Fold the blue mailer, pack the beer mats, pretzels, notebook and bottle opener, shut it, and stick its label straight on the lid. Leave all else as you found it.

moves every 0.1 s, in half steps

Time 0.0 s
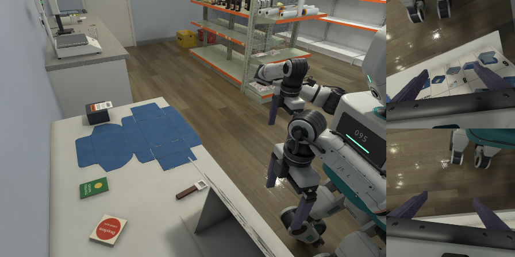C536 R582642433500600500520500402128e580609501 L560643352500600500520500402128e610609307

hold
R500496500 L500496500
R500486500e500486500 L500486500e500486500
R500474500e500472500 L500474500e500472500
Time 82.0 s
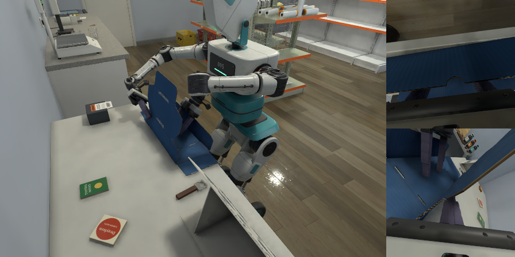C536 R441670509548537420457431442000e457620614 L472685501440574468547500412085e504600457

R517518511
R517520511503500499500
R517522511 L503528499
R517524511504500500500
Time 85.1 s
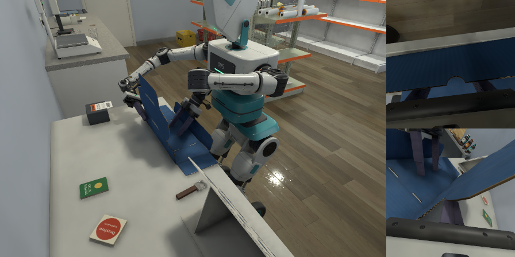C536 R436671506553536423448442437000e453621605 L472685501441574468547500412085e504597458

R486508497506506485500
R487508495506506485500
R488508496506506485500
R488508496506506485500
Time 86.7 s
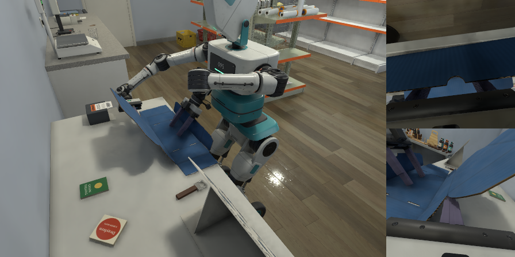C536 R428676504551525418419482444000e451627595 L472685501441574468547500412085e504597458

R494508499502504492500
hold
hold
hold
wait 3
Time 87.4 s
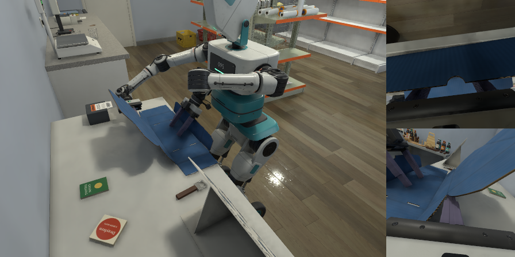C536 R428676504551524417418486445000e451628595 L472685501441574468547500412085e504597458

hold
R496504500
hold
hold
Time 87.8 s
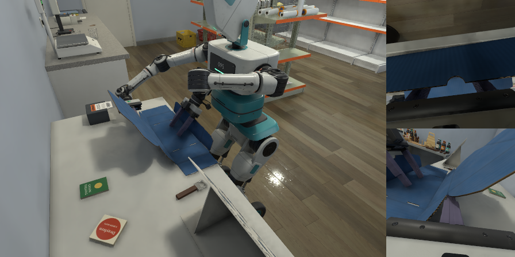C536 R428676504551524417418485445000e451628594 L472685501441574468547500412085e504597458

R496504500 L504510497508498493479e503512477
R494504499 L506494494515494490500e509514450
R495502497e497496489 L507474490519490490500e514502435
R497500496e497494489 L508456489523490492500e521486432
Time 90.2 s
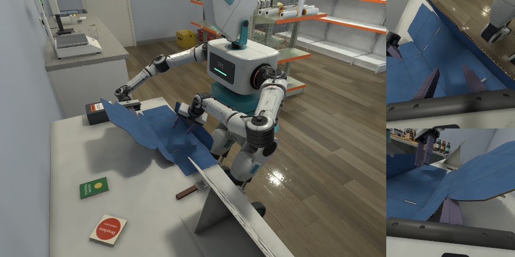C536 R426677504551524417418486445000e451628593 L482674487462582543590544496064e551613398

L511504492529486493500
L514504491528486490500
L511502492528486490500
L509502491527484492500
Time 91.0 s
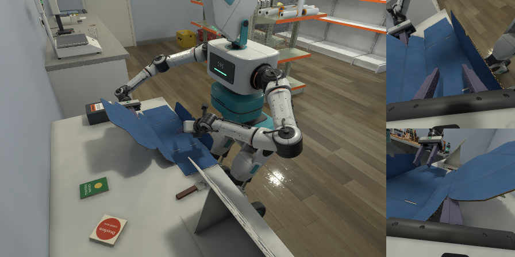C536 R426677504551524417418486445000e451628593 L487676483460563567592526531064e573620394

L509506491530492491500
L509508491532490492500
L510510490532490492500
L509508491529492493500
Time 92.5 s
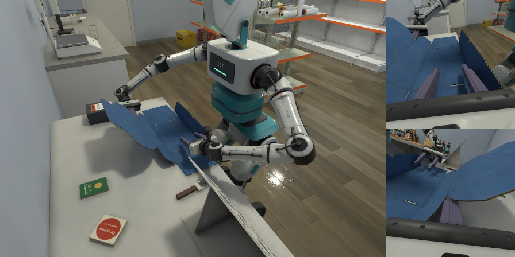C536 R426677504551524417418486445000e451628593 L491679479456535583588497547064e587631397

R503498499
hold
hold
hold
L502506501499500502490
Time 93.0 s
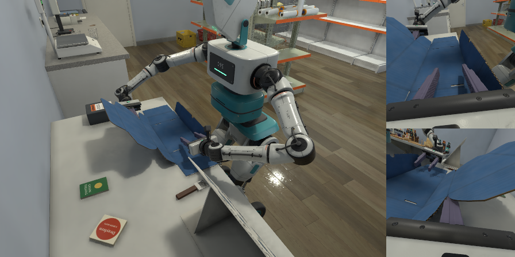C536 R427677504551524417418486445000e451627593 L491679479456535583588498547064e587631397

L504512502501500503500
L503514504501500503500
L503514504501502503500
L503514504501502503500
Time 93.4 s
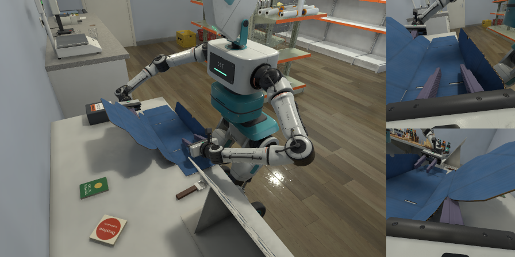C536 R427677504551524417418486445000e451627593 L492682480456533584589499546054e587633398

L504512502501500503500
hold
L500502500
hold
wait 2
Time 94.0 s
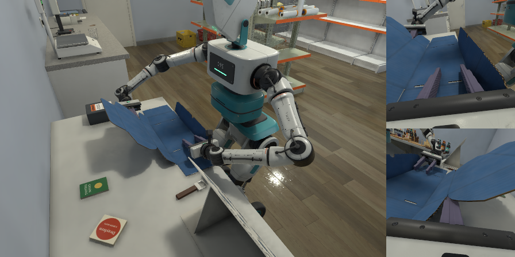C536 R427677504551524417418486445000e451627593 L492684480456532584588500547054e587635398

L500506500
L500512500
L500514500
L501518498
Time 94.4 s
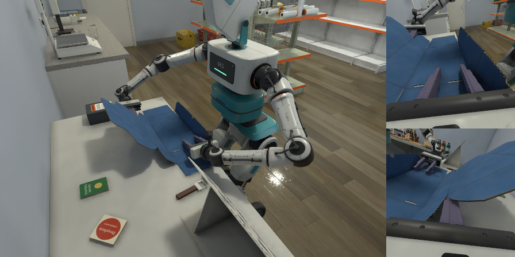C536 R427677504551524417418486445000e451627593 L492685481456531584589500546054e587636399

L502522496498500499500
L502526496
L502528496
hold
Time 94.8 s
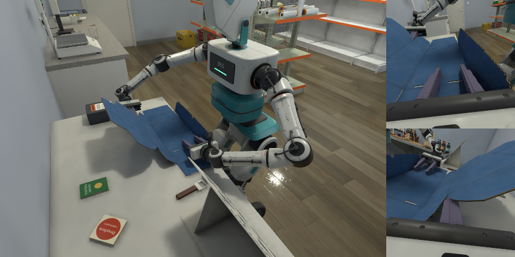C536 R427677504551524417418486445000e451627593 L492685481456529585589500546054e587637400

L503530495
hold
hold
R503500499499500502500 L503532495
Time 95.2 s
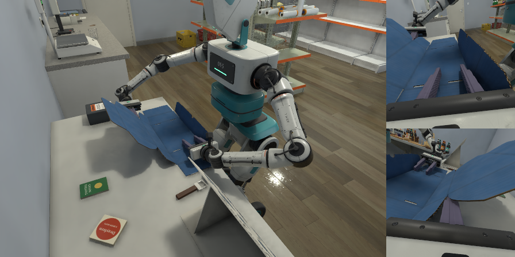C536 R427677504551524417418485445000e451628593 L492685481456528585589500546054e587637400

R507498499500498504500
R513496498499498506500
R516496495497498510500
R517496498497498510500
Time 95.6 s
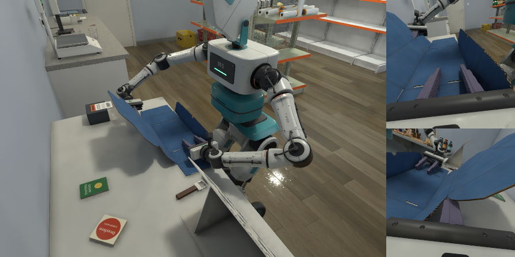C536 R430676503550526417419479444000e452626597 L492685481456528585589500546054e587637400

R517496498497498510500
R513496500496496512500
R508496502496496512500
R505496503497496510500
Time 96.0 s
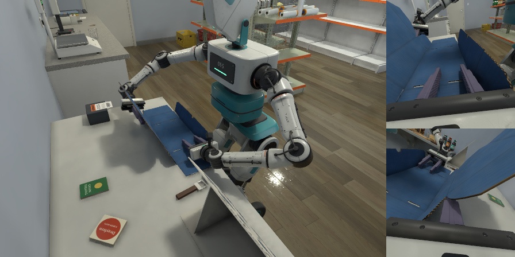C536 R433674504550528418423471443000e452624601 L492685481456528585589500546054e587637400

R505496503497496510500
R504496502496496512500
R504496502497496510500
R502496501497496510500
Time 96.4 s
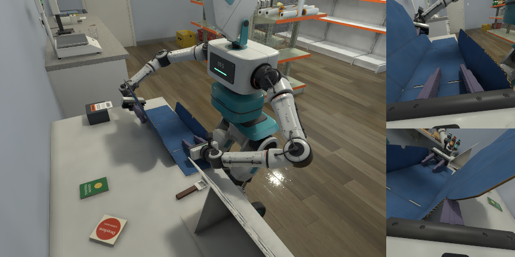C536 R434673504551530419428464441000e453623603 L492685481456528585589500546054e587637400

R502496501497494510500
R504496502497494510500
R504498502496496512500
R504498502496496512500
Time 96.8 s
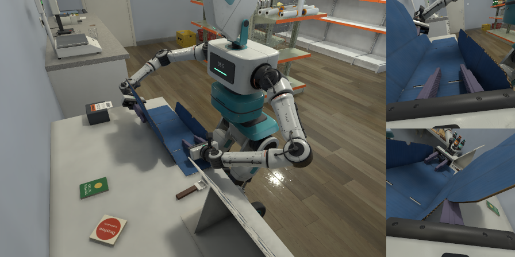C536 R435672505551532420433456440000e453622604 L492685481456528585589500546054e587637400

R504498502497496510500
R504498502497496510500
R505498503497496510500
R505498503495496509500
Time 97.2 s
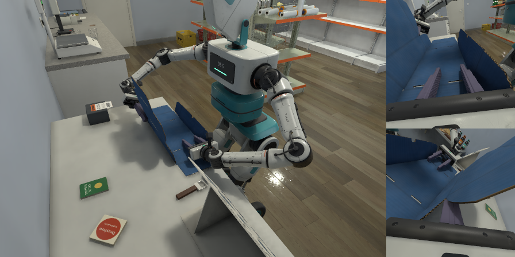C536 R436672506551534421439449439000e454621606 L492685481456528585589500546054e587637400

R505498503495496509500
R507498504495496509500
R510498503494494511500e501490510
R510498503494494511500
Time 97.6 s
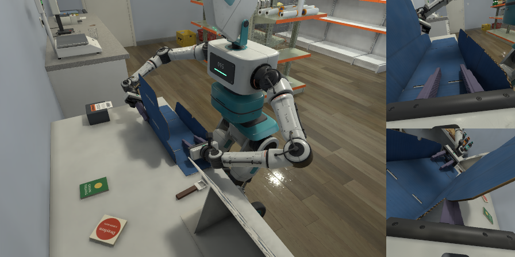C536 R438671506550535421446442439000e454620608 L492685481456528585589500546054e587638400

R505500503497496510500
R508500502497496510500
R510500503495496509500
R512500504495496509500
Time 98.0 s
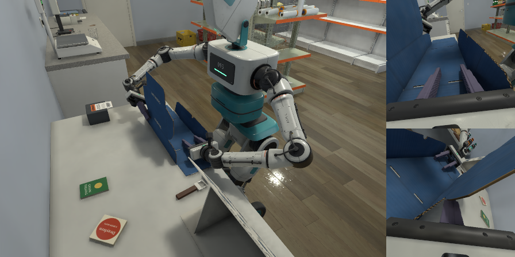C536 R440671507550536421452436440000e455620610 L492685481456528585589500546054e587638400

R511500506495496509500
R515504510496498507500
R518506512499502506500
R522510514499504506500
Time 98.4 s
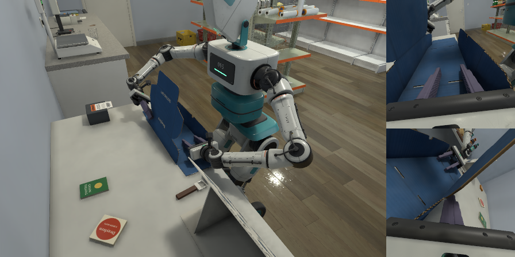C536 R443671509547537420456431442000e457619615 L492685481456528585589500546054e587638400

R525516518502504505500
R525522518503502504500
R521526516504502505500
R521524511
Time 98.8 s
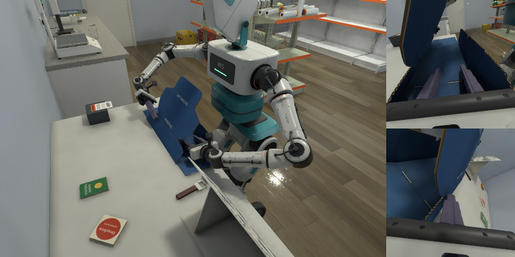C536 R448674512543540419457430443000e461618621 L492685481456528585589500546054e587638400

R516522509504500502500
R512522507504500502500
R508520507
hold
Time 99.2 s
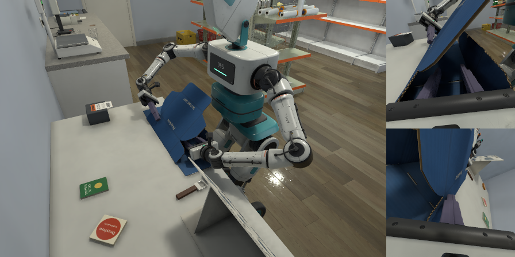C536 R451676513542540419457430443000e463618623 L492685481456528585589500546054e587638400

R504514502504498502500
hold
hold
R499512502503500499500
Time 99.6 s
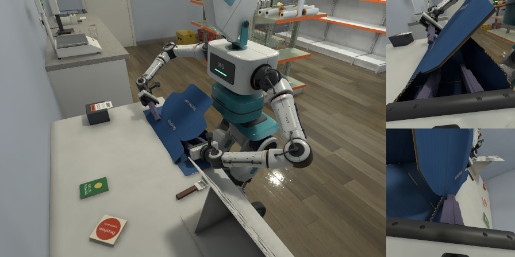C536 R451677513542541419458430442000e463618623 L492685481456528585589500546054e587638400

hold
hold
hold
R500510500
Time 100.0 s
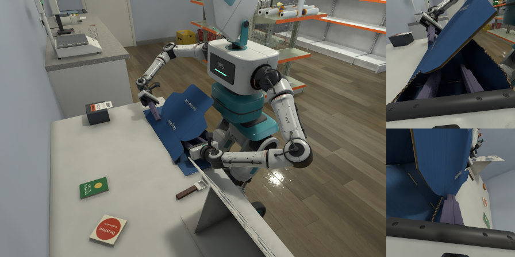C536 R451677513542541419458430443000e463618623 L492685481456528585589500546054e587638400

hold
hold
R502512501
R504514502
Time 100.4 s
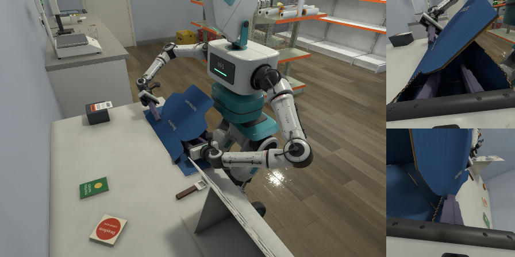C536 R451677513542541419458430443000e463618623 L492685481456528585589500546054e587638400

R504516502504500502500
R505520503
R508522502
R508526502504500500500
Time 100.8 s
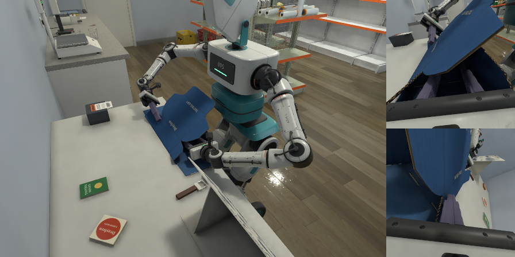C536 R452678514541541419458429443000e463619624 L492685481456528585589500546054e587638400

R510528503
R510530503506500501500
R508530502
R508530502
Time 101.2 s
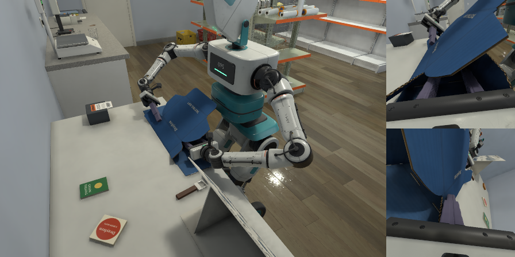C536 R452678514541541418459429443000e464619624 L492685481456528585589500546054e587638400

R508530502
hold
hold
hold
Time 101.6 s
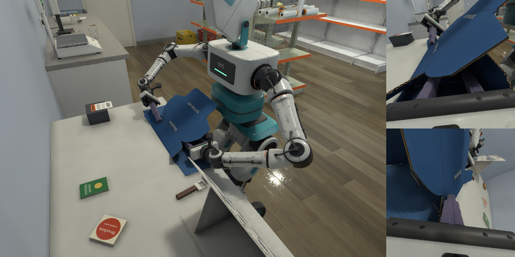C536 R452678514541541419459429443000e464619624 L492685481456528585589500546054e587638400

hold
R506524501
R504518500505498498500
R499508497505498496500
R494500494503498495500
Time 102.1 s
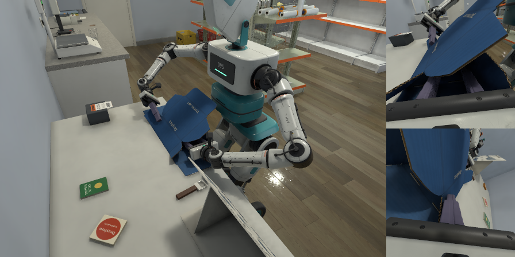C536 R452678514542542419458430442000e463619624 L492685481456528585589500546054e587638400

R487490491500498496500
R480482487500498496500e486494483
R475478484500498496500e483492477
R473478483498496495500
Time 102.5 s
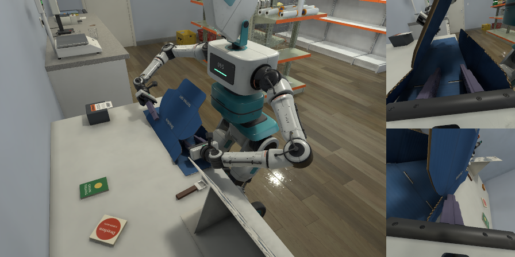C536 R448674511545540420457431442000e461618620 L492685481456528585589500546054e587638400

R471482482498496495500
R468488483500496496500
R472492485501498494500
R479498489502500492500 L503534495
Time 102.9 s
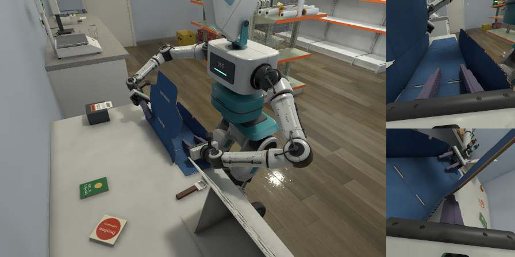C536 R442671508549537421455433441000e457619613 L492685481456528585589500546054e587637400

R482502491503500490500
R484504491506502489500
R488504493506504489500
R489504494506506489500
